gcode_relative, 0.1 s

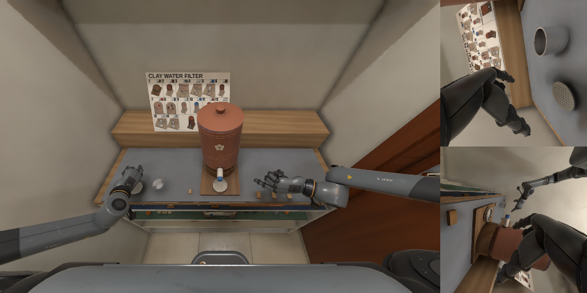R 433 -205 173, 83 38 -40, -35 92 14, 71, tips 16 -13 122, 29 106 123, 6 44 75, -13 40 67. L 456 417 130, 51 70 -50, -84 52 -12, 70, tips 17 12 122, 29 -106 123, 6 -44 75, -13 -40 67. Base. Head 0 50. Camera 127 0 726, 64 0 -77, 0 -100 0

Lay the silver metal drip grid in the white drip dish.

T1 G91 G1 X0.0 Y0.0 Z0.0 A0.0 B0.0 C0.0 S70.9
T2 G91 G1 X-0.9 Y0.0 Z-3.9 A0.5 B0.0 C-0.5 S65.2
T2 M100 (thumb) 0.0 -2.8 0.3
T2 M100 (index) 0.0 3.0 0.1
